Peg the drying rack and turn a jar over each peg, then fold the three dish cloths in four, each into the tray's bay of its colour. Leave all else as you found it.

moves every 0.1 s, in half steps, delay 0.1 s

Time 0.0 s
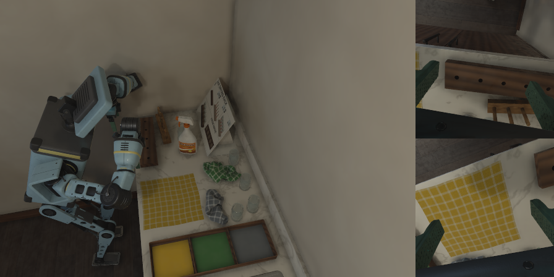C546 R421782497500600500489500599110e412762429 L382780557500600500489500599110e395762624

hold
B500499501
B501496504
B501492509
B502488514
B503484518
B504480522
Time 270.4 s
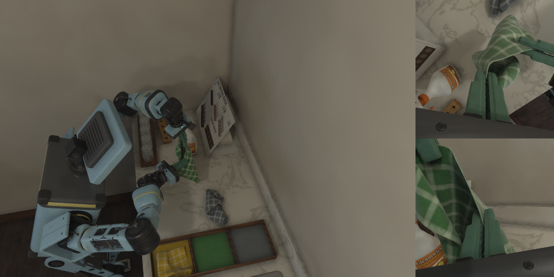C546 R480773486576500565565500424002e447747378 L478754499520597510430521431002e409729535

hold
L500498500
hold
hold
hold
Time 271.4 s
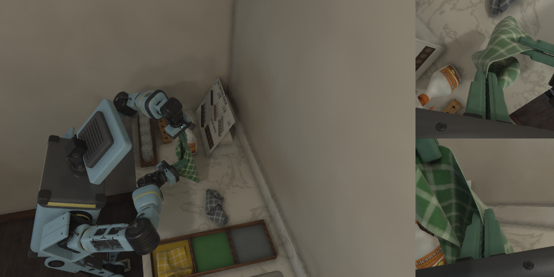C546 R480773486576500565565500424002e448747378 L478754499520597510430521431002e409729535

hold
hold
hold
hold
hold
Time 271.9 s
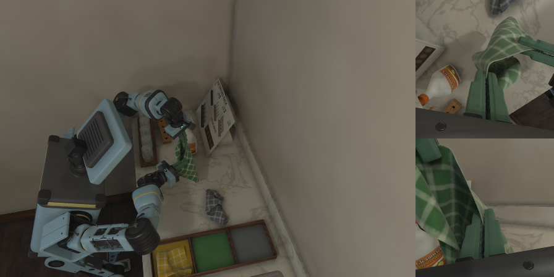C546 R480773486576500565565500424002e448747378 L478754499520597510430521431002e409729535

hold
hold
hold
hold
hold
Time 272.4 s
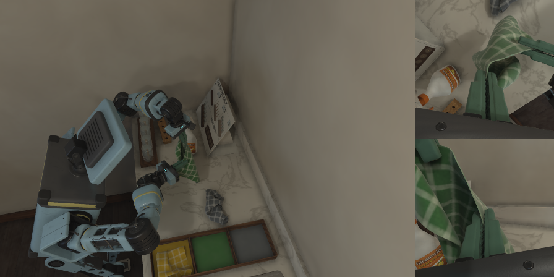C546 R480773486576500565565500424002e448747378 L478754499520597510430521431002e409729535

hold
hold
hold
hold
hold
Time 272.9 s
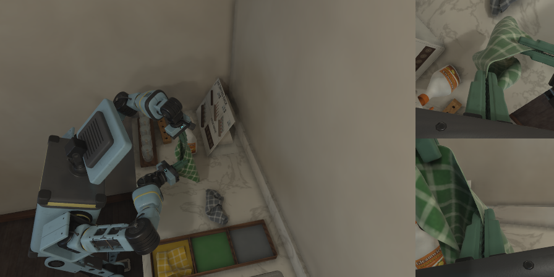C546 R480773486576500565565500424002e448747378 L478754499520597510430521431002e409729535

hold
hold
hold
hold
hold
R498514490499488502500
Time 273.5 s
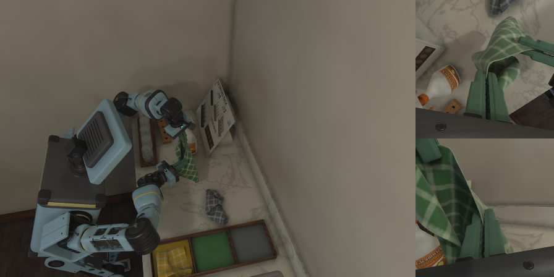C546 R480773486576500565565500424002e448747378 L478754499520597510430521431002e409729535

R496524483498474504500
R494530478498470504500
R492530477497468503500
R492530479497468503500
R491526481497470501500
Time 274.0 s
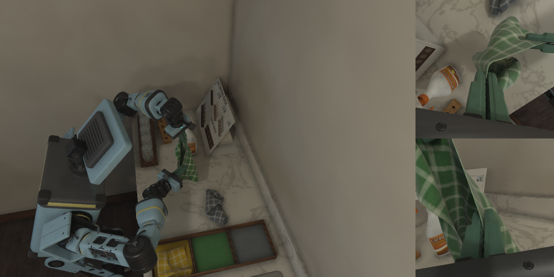C546 R478779482558502581581500442002e446754365 L478754499520597510430521431002e409729535

R495518487499482502500
R499508493
hold
hold
hold
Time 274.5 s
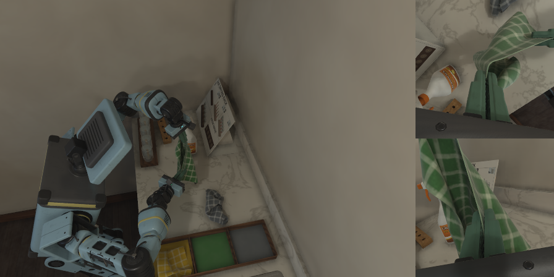C546 R477782480549503587587501451002e445760357 L478754499520597510430521431002e409729535

hold
hold
hold
hold
hold
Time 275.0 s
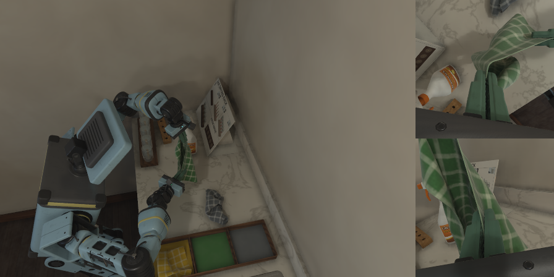C546 R477782480549503587587501451002e445760357 L478754499520597510430521431002e409729535

hold
hold
hold
hold
hold
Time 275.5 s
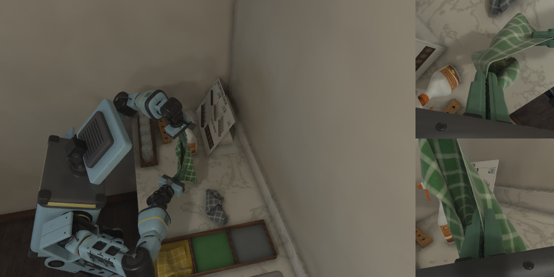C546 R477782480549503587587501451002e445760357 L478754499520597510430521431002e409729535

hold
hold
hold
hold
hold
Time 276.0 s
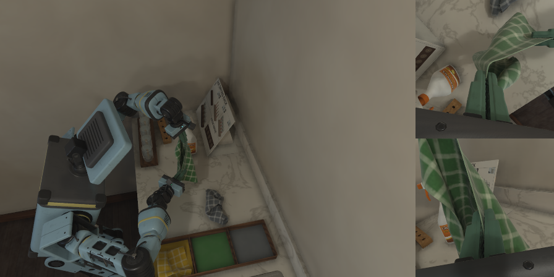C546 R477782480549503587587501451002e445760357 L478754499520597510430521431002e409729535

hold
hold
R500502496496486498500 L500500500500502500500
R501504492494470499500 L499502497499506497500
R501504487493464501500 L500504496499508497500
R500504485493466501500 L501504498499510497500
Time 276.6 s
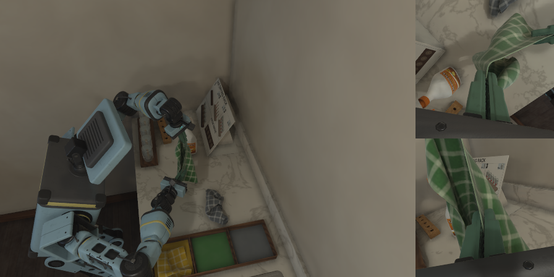C546 R477783478533507594594499467002e443765352 L478755498521597509428522434002e408729536

R502504486493466501500 L500504500499510497500
R503502484493466501500 L500504500499508497500
R503502482494466499500 L501502498499508497500
R503500482494466499500 L499502497499508497500
R505500483493466501500 L499502497499508497500
